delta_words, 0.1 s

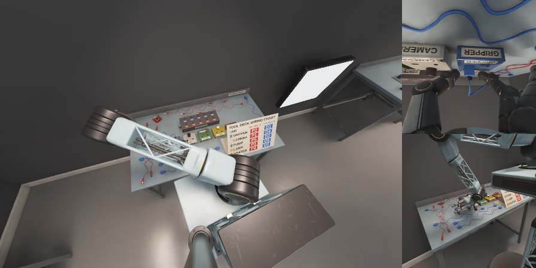R -190 973 521, -29 66 69, -94 -4 -35, 40, tips 0 -33 175, 30 126 155, 0 31 178, -30 126 156. Camera 1893, 0 85 53, 100 0 0

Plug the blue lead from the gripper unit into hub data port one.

R right 5 up 15 near 11 tipaway 0t500500500i500500500m500500500r500499501
